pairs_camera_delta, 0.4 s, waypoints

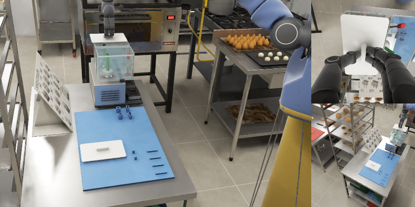R -264 -392 1884, -6 86 50, 27 50 -82, 10, tips 0 -16 176, 15 16 178, -15 16 178. Base. Camera 1000, 6 -86 -51

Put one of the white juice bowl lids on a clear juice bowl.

position x=+4 y=+1 z=+1 grip=-10 thumb thumb_x=+0 thumb_y=+18 thumb_z=-8 index index_x=+0 index_y=-15 index_z=-6 middle middle_x=+0 middle_y=-15 middle_z=-6 | base forward=+0 left=+0 turn_left=+0.0
